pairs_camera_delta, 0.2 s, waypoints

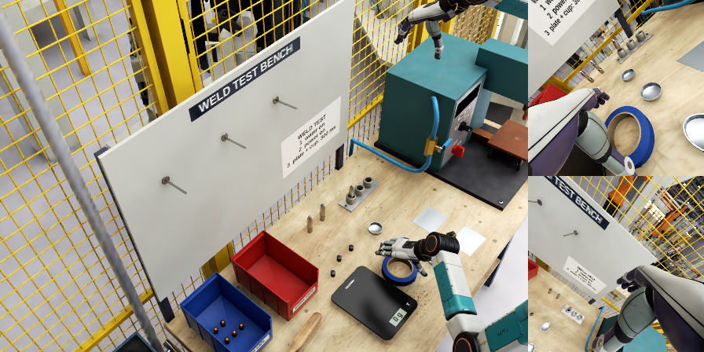R 394 -331 1310, 7 69 72, -73 -46 51, 93, tips 15 -10 122, 21 103 119, 4 105 123, -13 105 119, -28 101 98. L 442 273 1622, 7 70 72, 73 45 -51, 93, tips 15 27 112, 21 -122 105, 4 -125 109, -13 -125 106, -30 -119 84. Camera 2334, -7 -69 -72

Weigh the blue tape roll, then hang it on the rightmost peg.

R: position x=+0 y=+0 z=+0 | L: position x=+1 y=+15 z=+15 rotation rx=+0.2 ry=+0.0 rz=+0.0 thumb thumb_x=+0 thumb_y=+3 thumb_z=-2 index index_x=+0 index_y=-3 index_z=-1 middle middle_x=+0 middle_y=+0 middle_z=+1 ring ring_x=+0 ring_y=+0 ring_z=+0 little little_x=+0 little_y=+0 little_z=+1
